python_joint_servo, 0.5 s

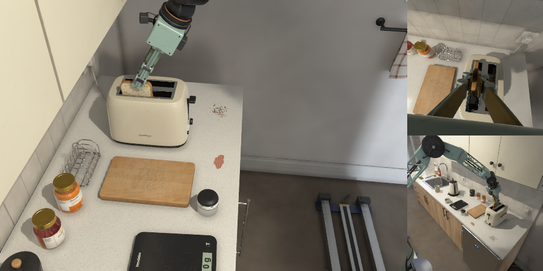R joints 24 42 83 22 31 -41, 999 -350 244, 48 0 -88, 1 -100 0, 11. Torso joints 195. Camera 706 645 925, 7 -74 -66, -99 -10 2
arm.servo_j([0.411, 0.727, 1.442, 0.390, 0.542, -0.708])
arm.gripper.move(0.011)
torso.move(0.195)

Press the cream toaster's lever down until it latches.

arm.servo_j([0.411, 0.727, 1.442, 0.391, 0.542, -0.709])
arm.gripper.move(0.035)
